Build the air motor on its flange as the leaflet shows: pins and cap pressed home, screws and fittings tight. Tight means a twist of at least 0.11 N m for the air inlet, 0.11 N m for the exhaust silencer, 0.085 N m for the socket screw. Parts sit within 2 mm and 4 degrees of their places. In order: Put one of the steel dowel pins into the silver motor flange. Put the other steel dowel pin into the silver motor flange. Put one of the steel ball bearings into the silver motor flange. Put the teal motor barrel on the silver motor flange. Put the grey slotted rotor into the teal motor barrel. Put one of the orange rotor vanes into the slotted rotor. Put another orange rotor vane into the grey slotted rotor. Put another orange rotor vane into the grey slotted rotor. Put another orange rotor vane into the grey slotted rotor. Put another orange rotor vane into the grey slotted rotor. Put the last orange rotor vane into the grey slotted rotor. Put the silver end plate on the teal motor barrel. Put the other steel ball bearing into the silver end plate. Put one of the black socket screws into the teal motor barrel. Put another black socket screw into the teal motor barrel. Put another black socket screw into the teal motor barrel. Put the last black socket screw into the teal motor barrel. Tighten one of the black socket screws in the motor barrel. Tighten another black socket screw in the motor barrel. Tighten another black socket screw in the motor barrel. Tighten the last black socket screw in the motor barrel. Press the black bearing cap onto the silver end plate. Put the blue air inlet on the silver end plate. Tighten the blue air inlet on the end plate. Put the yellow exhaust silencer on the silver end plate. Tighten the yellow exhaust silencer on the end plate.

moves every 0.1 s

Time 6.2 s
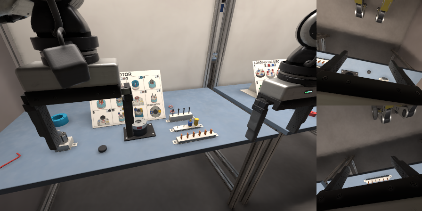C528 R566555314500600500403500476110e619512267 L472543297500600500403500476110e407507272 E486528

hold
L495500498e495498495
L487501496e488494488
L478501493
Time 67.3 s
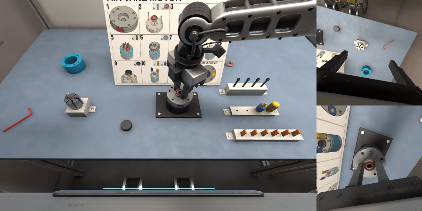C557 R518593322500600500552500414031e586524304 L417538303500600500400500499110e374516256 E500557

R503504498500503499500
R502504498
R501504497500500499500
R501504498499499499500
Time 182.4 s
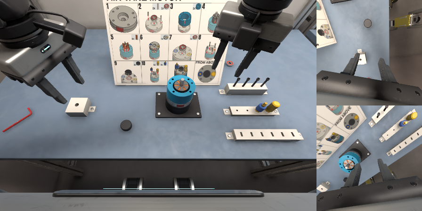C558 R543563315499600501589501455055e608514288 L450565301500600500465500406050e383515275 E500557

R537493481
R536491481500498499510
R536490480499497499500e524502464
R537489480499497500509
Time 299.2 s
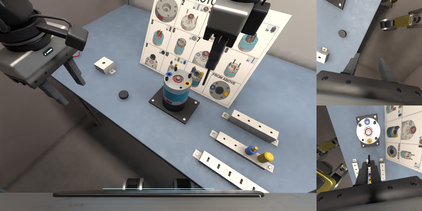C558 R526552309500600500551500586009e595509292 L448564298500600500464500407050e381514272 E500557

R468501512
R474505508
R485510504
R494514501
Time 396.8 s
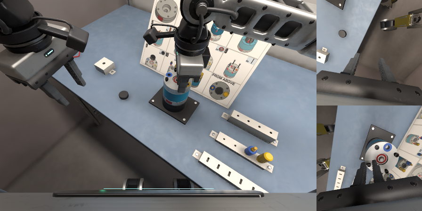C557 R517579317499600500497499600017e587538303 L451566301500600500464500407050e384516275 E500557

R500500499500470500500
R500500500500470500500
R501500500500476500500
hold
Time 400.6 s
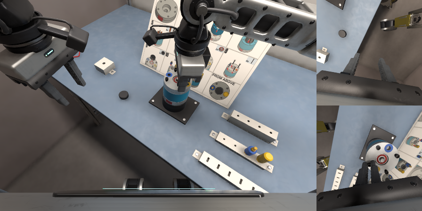C557 R517579317499600501505499600009e587538303 L451566301500600500464500407050e384516275 E500557

R500500500499539500500
R500500500500539500500
R500500500500539500500
R500500500500539500500
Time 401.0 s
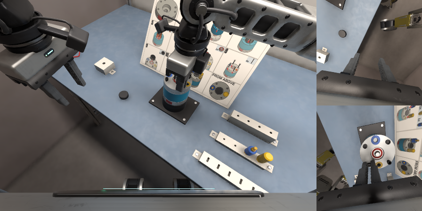C557 R517579317499600500560500580009e587539303 L451566301500600500464500407050e384516275 E500557

R500500500500539500500
R500500500500539500500
R500500500500540500500
R500500500500540500500
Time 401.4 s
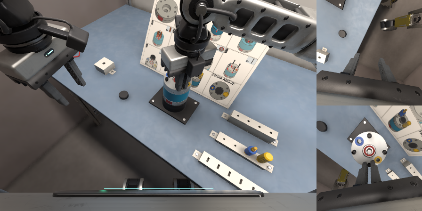C557 R517579317500600500595500532009e587540303 L451566301500600500464500407050e384516275 E500557

R500500500500539500500
R500500500500539500500
R500500500500539500500
R500500500500539500500
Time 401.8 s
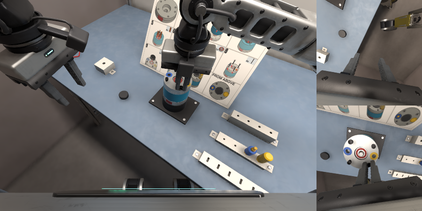C557 R517579317500600501596500473009e586541303 L451566301500600500464500407050e384516275 E500557

R500500500500539500500
R500500500500539500500
R500500500500540500500
R500500500500540500500
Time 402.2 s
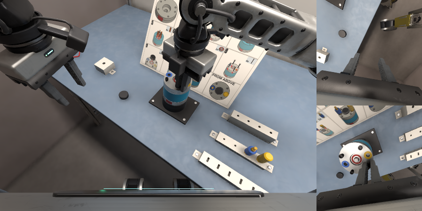C557 R517579317500600500564500423009e586542303 L451566301500600500464500407050e384516275 E500557

R500500500500530500500
R500500500500514500500
hold
hold
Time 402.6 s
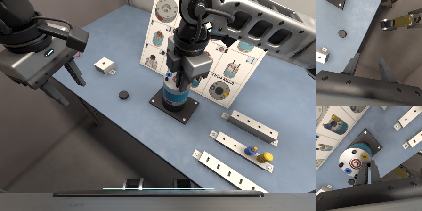C557 R517579317500600500541500409009e585543303 L451566301500600500464500407050e384516275 E500557

R500500500500500500508
hold
hold
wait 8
R500500500500500500496
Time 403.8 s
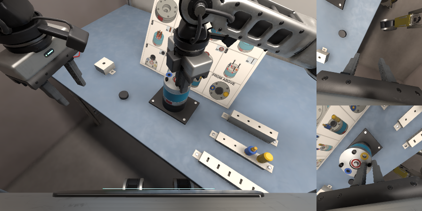C557 R517579317500600500541500409017e585543303 L451566301500600500464500407050e384516275 E500557

hold
R500500500500500500497
hold
R500500500500500500497
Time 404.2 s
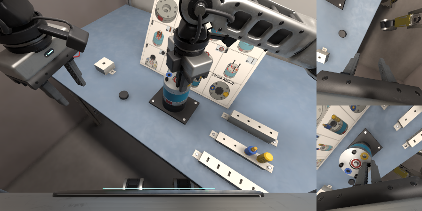C557 R517579317500600500541500409010e585543303 L451566301500600500464500407050e384516275 E500557

hold
hold
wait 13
R500500500500500500507
hold
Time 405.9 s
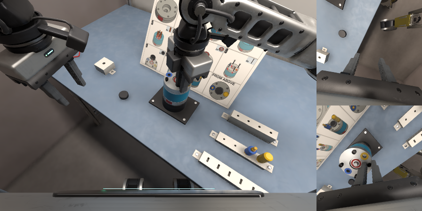C557 R517579317500600500541500409016e585543303 L451566301500600500464500407050e384516275 E500557

hold
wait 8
R500500500500493500500
R500500500500481500500
R500500500500472500500
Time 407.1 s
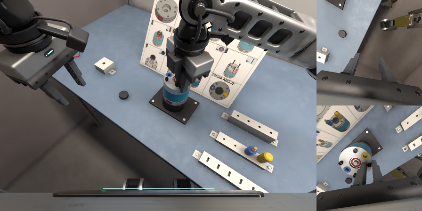C557 R517579317500600500553500415016e586543303 L451566301500600500464500407050e384516275 E500557

R500500500500470500500
R500500500500470500500
R500500500500469500500
R500500500500469500500
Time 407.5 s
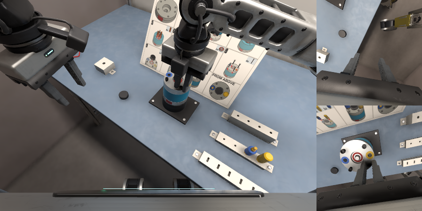C557 R517579317500600501585500448016e586542303 L451566301500600500464500407050e384516275 E500557

R500500500500470500500
R500500500500470500500
R500500500500469500500
R500500500500469500500
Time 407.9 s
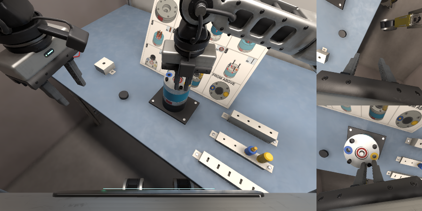C557 R517579317500600501600500492016e586541303 L451566301500600500464500407050e384516275 E500557

R500500500500470500500
R500500500500470500500
R500500500500470500500
R500500500500470500500
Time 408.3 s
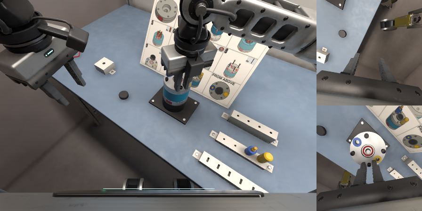C557 R517579317500600501593500537016e587540303 L451566301500600500464500407050e384516275 E500557

R500500500500469500500
R500500500500469500500
R500500500500470500500
R500500500500470500500
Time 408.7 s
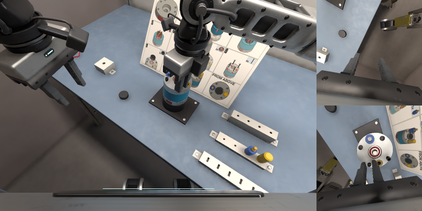C557 R517579317500600500566500575016e587539303 L451566301500600500464500407050e384516275 E500557

R500500500500470500500
R500500500500470500500
R500500500500469500500
R500500500500469500500
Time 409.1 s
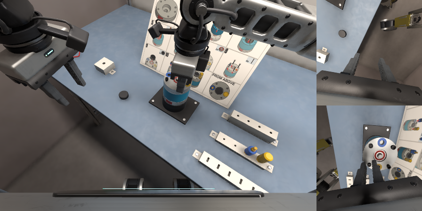C557 R517579317500600500525500597016e587538303 L451566301500600500464500407050e384516275 E500557

R500500500500470500500
R500500500500470500500
R500500500500470500500
R500500500500470500500
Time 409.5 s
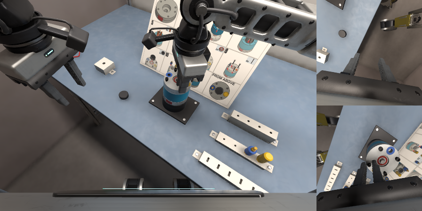C557 R517579316500600500480500598016e587538303 L451566301500600500464500407050e384516275 E500557

R500500500500476500500
hold
R500500501500498500500
hold
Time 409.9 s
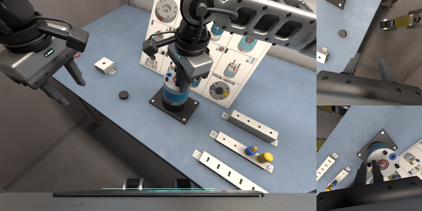C557 R517579317499600500459500591016e587537303 L451566301500600500464500407050e384516275 E500557

R500500500
hold
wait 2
R500500500500500500496
hold
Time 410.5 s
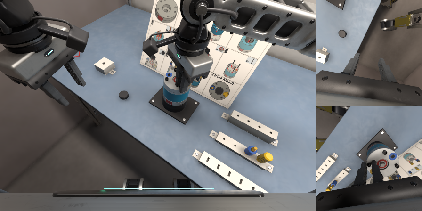C557 R517579317499600500459500591012e587537303 L451566301500600500464500407050e384516275 E500557

R500500500500500500497
hold
R500500500500500500497
hold
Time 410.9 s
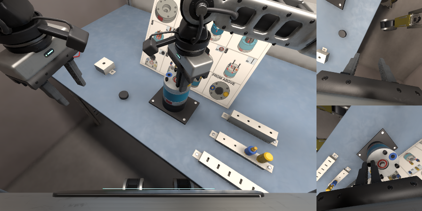C557 R517578316500600500459500591009e588536303 L451565301500600500464500407050e384515275 E500557

hold
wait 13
R500500500500503500500
R500500500500509500500
R500500500500514500500
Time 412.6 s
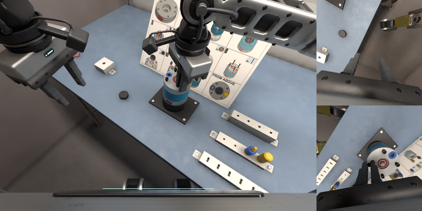C557 R517579317500600500468500595009e587537303 L451566301500600500464500407050e384516275 E500557

R500500500500515500500
R500500500500515500500
R500500500500516500500
R500500500500516500500
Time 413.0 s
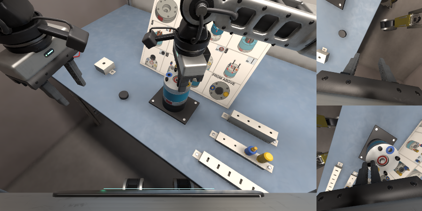C557 R517579317500600500491500600009e587538303 L451566301500600500464500407050e384516275 E500557

R500500500500515500500
R500500500500515500500
R500500500500515500500
R500500500500515500500
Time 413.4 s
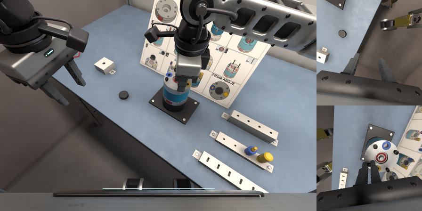C557 R517579317500600500514500599009e587538303 L451566301500600500464500407050e384516275 E500557

R500500500500515500500
R500500500500515500500
R500500500500515500500
R500500500500515500500
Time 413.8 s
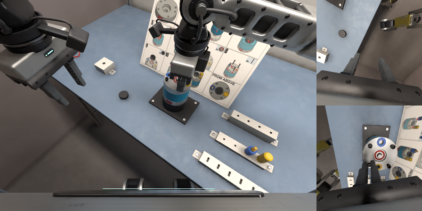C557 R517579317500600500537500593009e587538303 L451566301500600500464500407050e384516275 E500557

R500500500500515500500
R500500500500515500500
R500500500500515500500
R500500500500512500500
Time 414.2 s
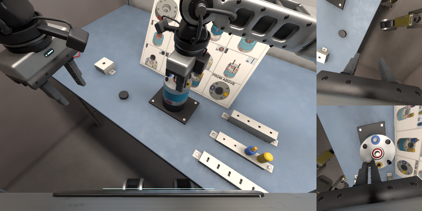C557 R517579317500600500556500583009e587539303 L451566301500600500464500407050e384516275 E500557

hold
hold
hold
R500500500500508500500
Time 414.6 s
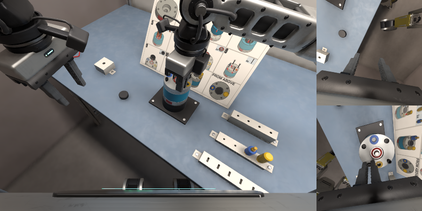C557 R517579317500600500560500580009e587539303 L451566301500600500464500407050e384516275 E500557

R500500500500523500500
R500500500500534500500
R500500500500537500500
R500500500500537500500
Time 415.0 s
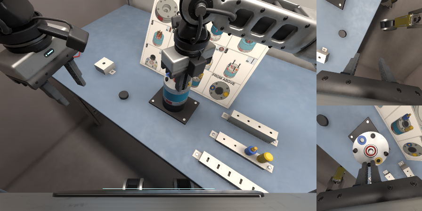C557 R517579317500600500591500542009e587540303 L451566301500600500464500407050e384516275 E500557

R500500500500537500500
R500500500500537500500
R500500500500536500500
R500500500500536500500
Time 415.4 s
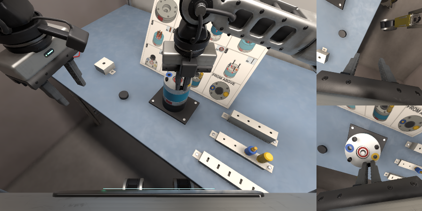C557 R517579317500600500599500488009e586541303 L451566301500600500464500407050e384516275 E500557

R500500500500537500500
R500500500500537500500
R500500500500537500506
R500500500500537500500
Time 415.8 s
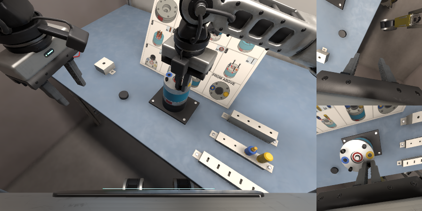C557 R517579317500600500578500437009e586542303 L451566301500600500464500407050e384516275 E500557

R500500500500537500500
R500500500500537500500
R500500500500528500500
R500500500500513500500
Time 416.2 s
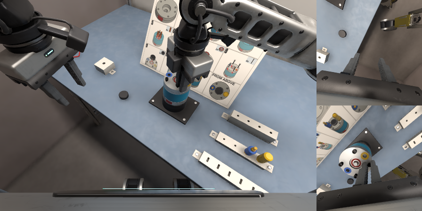C557 R517579317500600500542500409009e585543303 L451566301500600500464500407050e384516275 E500557

hold
R500500500500501500500
hold
hold
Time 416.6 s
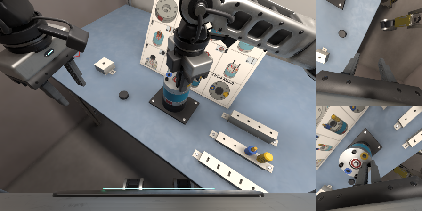C557 R517579317500600500541500409009e585543303 L451566301500600500464500407050e384516275 E500557

R500500500500500500515
R500500500500500500507
hold
hold
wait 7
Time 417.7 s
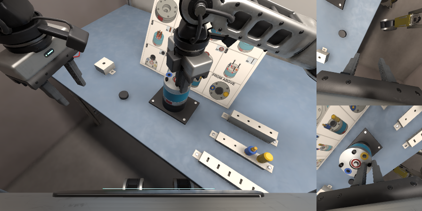C557 R517579316500600500541500409016e585543303 L451566301500600500464500407050e384516275 E500557

R500500500500493500500
R500500500500481500500
R500500500500472500500
R500500500500469500500
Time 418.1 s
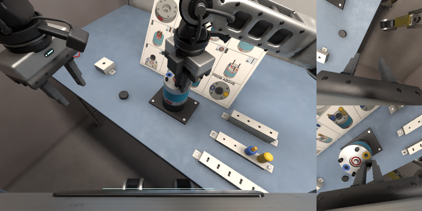C557 R517579316500600500562500422016e586543303 L451566301500600500464500407050e384516275 E500557

R500500500500469500500
R500500500500470500500
R500500500500470500500
R500500500500470500500
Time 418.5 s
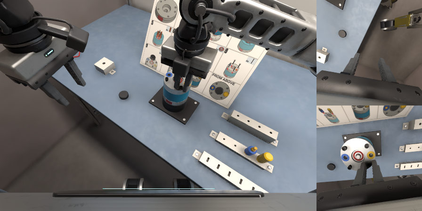C557 R517579317500600500591500458016e586542303 L451566301500600500464500407050e384516275 E500557

R500500500500470500500
R500500500500469500500
R500500500500469500500
R500500500500470500500
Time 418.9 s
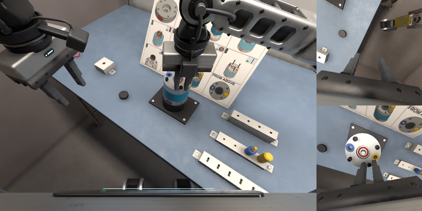C557 R517579317500600500600500503016e586541303 L451566301500600500464500407050e384516275 E500557

R500500500500470500500
R500500500500470500500
R500500500500469500500
R500500500500469500500
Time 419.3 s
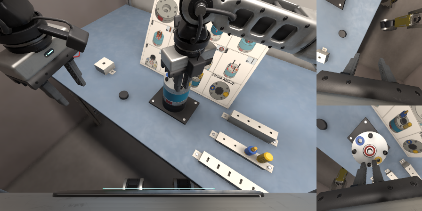C557 R517579317500600500588500548016e586540303 L451566301500600500464500407050e384516275 E500557

R500500500500470500500
R500500500500470500500
R500500500500470500500
R500500500500470500500
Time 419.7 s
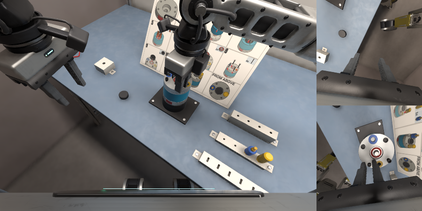C557 R517579316500600500557500582016e587539303 L451566301500600500464500407050e384516275 E500557

R500500500500469500500
R500500500500469500500
R500500500500470500500
R500500500500470500500
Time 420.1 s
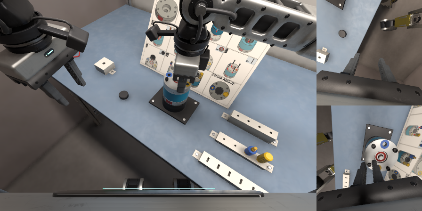C557 R517579317500600500514500599016e587538303 L451566301500600500464500407050e384516275 E500557

R500500500500470500500
R500500500500470500500
R500500500500469500500
R500500500500476500500
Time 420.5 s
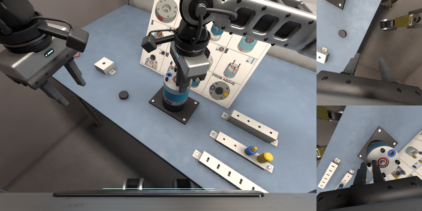C557 R517579316500600500468500595016e587537304 L451566301500600500464500407050e384516275 E500557

R500500500500489500500
hold
R500500501
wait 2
R500500501
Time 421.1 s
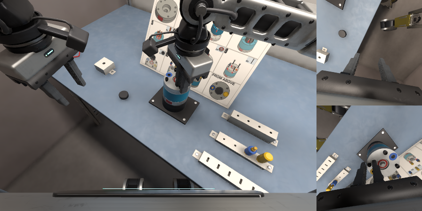C557 R517578316500600500459500591016e587536303 L451565301500600500464500407050e384515275 E500557

hold
hold
hold
R500500500500500500496
hold
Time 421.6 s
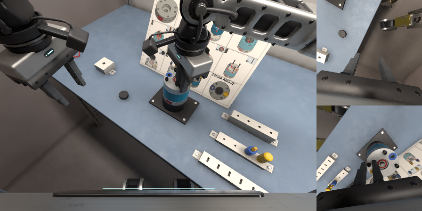C557 R517579317500600500459500591012e587537304 L451566301500600500464500407050e384516275 E500557

hold
R500500500500500500497
hold
R500500500500500500497
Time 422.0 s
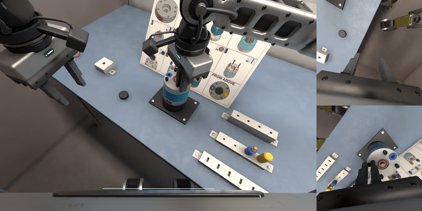C557 R517578316500600500459500591009e587536303 L451565301500600500464500407050e384515275 E500557

hold
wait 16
R500500500500509500500
R500500500500525500500
R500500500500536500500
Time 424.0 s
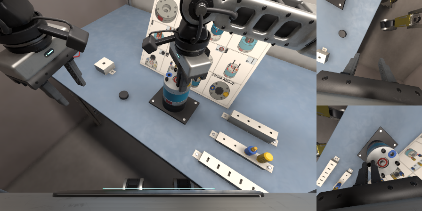C557 R517579317500600500476500597009e587538303 L451566301500600500464500407050e384516275 E500557

R500500500500533500500
R500500500500523500500
R500500500500516500500
R500500500500513500500
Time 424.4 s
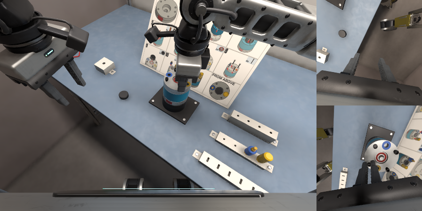C557 R517579317500600500514500599009e587538303 L451566301500600500464500407050e384516275 E500557

R500500500500513500500
R500500500500513500500
R500500500500513500500
R500500500500513500500
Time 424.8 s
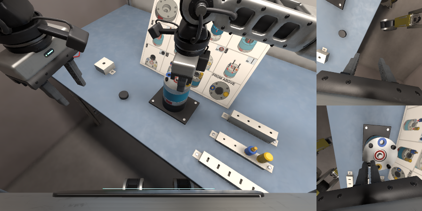C557 R517579316500600500533500594009e587539303 L451566301500600500464500407050e384516275 E500557

R500500500500513500500
R500500500500518500500
R500500500500529500500
R500500500500537500500
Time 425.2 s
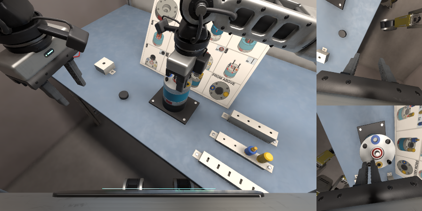C557 R517579316500600500560500580009e587539303 L451566301500600500464500407050e384516275 E500557

R500500500500533500500
R500500500501523500500
R500500501501516500500
R500500501500514500500
